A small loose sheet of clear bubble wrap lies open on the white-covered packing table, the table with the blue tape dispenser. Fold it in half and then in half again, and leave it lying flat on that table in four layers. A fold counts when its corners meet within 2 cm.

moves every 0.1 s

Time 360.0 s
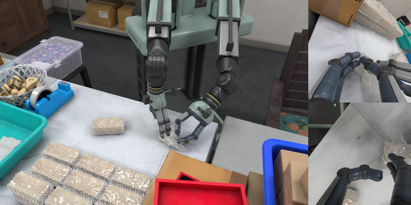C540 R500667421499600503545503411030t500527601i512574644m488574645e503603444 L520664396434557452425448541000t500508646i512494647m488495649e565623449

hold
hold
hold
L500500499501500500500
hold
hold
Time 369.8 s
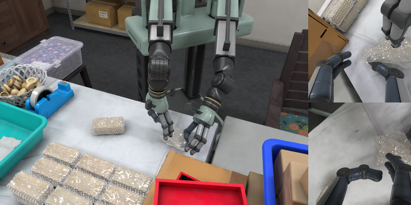C540 R500666415495600505565507424026t500526601i512569646m488569646e504602436 L527666389450561439472555579037t500526645i512473647m488472647e562622449

L500504499
Lt500510502
Lt500511502
hold
Lt500511502
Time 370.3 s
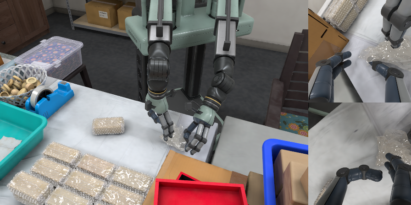C540 R500666415496600504565505424025t500526601i512569646m488569646e504603437 L527666389450561439472555579038t500527646i512473647m488472647e562622449

Rt500501501 Lt500512502
R499503501t500501502
R497503503t500501502
R496503505 Lt500512501
R495503506t500500501 Lt500513501
R495503506
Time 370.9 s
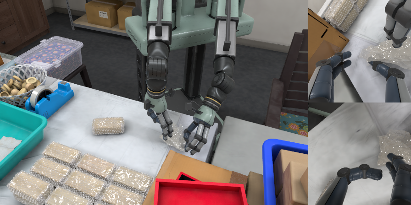C540 R499667416496600504565505424028t500527603i512573645m488572645e503603438 L527666388450561439472555579039t500528645i512473647m488472647e562622449

R494503507t500499498
R494502507t500499497
R494502507
R494502507t500500499 Lt500513502
R494502507t500500501
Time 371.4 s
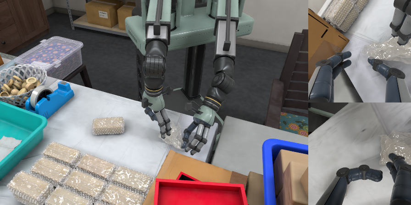C540 R497667418496600504565505424030t500526600i512575644m488573645e501603440 L527666388450561439472555578039t500528645i512473647m488472647e562622449

hold
hold
hold
hold
R497502504
R495502506
